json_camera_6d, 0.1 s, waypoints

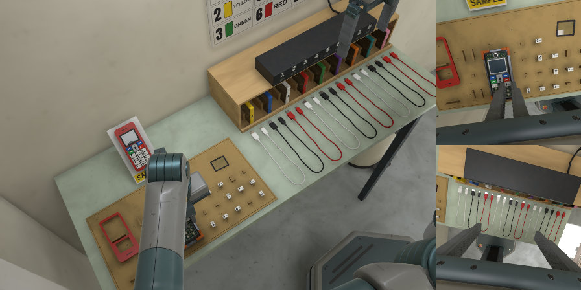R 348 -257 871, 7 53 85, 80 -54 27, 128. L -75 186 897, 7 52 85, 85 -48 23, 13. Base. Camera 904, -7 -53 -85
{"right": {"position": [0.348, -0.257, 0.871], "rotation": [-0.601, -0.656, 0.457, 0.796, -0.542, 0.269], "gripper": 0.128}, "left": {"position": [-0.075, 0.186, 0.897], "rotation": [-0.527, -0.704, 0.476, 0.847, -0.482, 0.225], "gripper": 0.013}, "base": [0.000, 0.000, 0.000]}

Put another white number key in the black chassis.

{"right": {"position": [0.348, -0.258, 0.873], "rotation": [-0.601, -0.656, 0.457, 0.797, -0.541, 0.270], "gripper": 0.128}, "left": {"position": [-0.076, 0.191, 0.896], "rotation": [-0.514, -0.709, 0.484, 0.855, -0.468, 0.223], "gripper": 0.010}, "base": [0.000, 0.000, 0.000]}
